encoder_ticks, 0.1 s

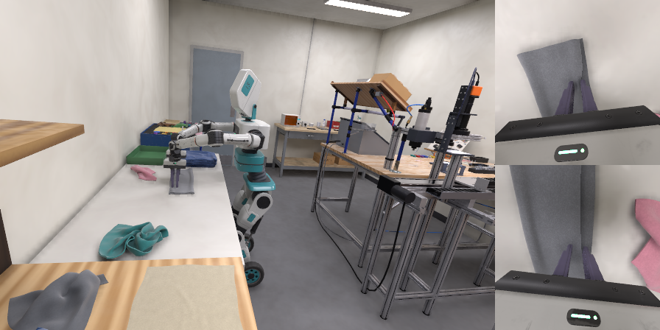R joints 90 2 -104 55 -81 78 -31, 553 -8 839, 0 0 -100, 99 -11 0, 26. L joints 98 34 -115 80 101 -72 -48, 540 223 839, 0 0 -100, 100 0 0, 17. Torso joints 333. Base. Camera 397 1733 1455, -19 -94 -29, -98 17 9
3076,2066,860,2679,1124,2940,1696,26,3166,2437,743,2953,3195,1232,1504,17,333,0,0,2048

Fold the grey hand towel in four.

3074,2066,859,2677,1123,2939,1695,20,3164,2436,742,2951,3194,1233,1502,9,333,0,0,2048
